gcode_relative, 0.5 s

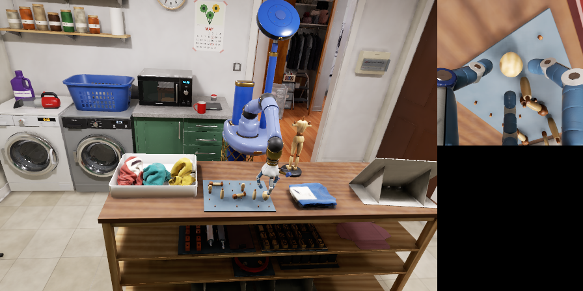R 656 -41 81, 0 0 -100, 39 -92 0, 51, tips 0 -34 147, 29 17 146, -29 16 146. Base. Camera 1718 -512 860, -88 17 -44, 15 99 7

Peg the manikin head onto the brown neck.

G91 G1 X1.1 Y-0.9 Z-34.0 A0.0 B0.0 C0.0 S50.8
